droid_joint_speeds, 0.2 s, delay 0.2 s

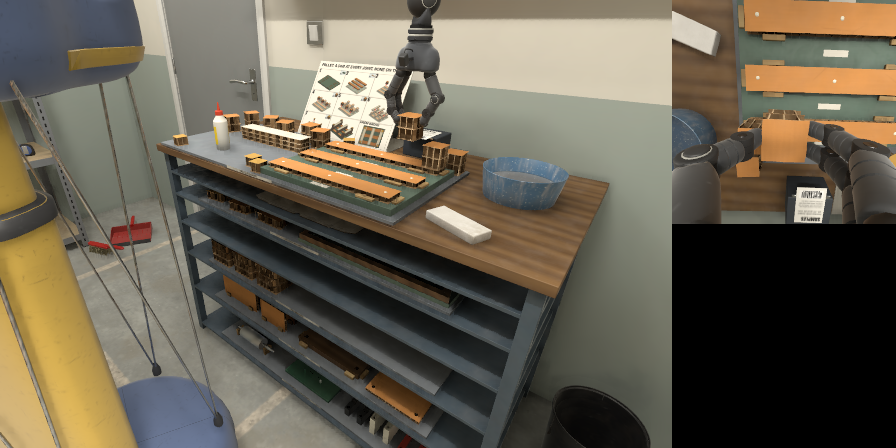R joints 93 86 -106 111 -78 -5 49, 540 -650 1060, 1 0 -100, 42 91 1, 50, tips 0 -37 176, 15 36 178, -15 36 178. Torso joints 915. Base. Camera -487 -734 1267, 85 24 -46, 27 -96 1

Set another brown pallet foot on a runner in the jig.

[0.05, 0.24, -0.34, 0.08, 0.26, -0.11, -0.25, 0.77, 0.000, 0.000, 0.000, 0.000, 0.000, 0.000, 0.000, 0.000, 0.000, -0.006, 0.000, 0.000, 0.00]
